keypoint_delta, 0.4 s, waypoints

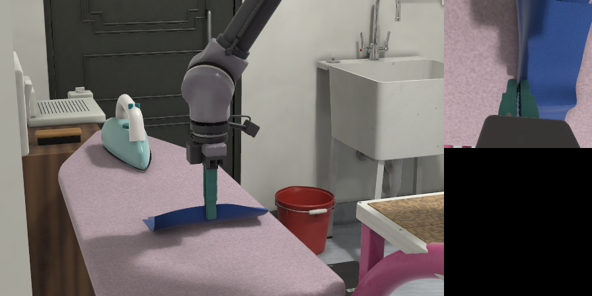R -21 472 1248, 0 100 0, -29 0 96, 2. Camera 1384, 0 27 96, 100 0 0

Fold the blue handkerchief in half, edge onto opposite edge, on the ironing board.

R504511485505501487496501513
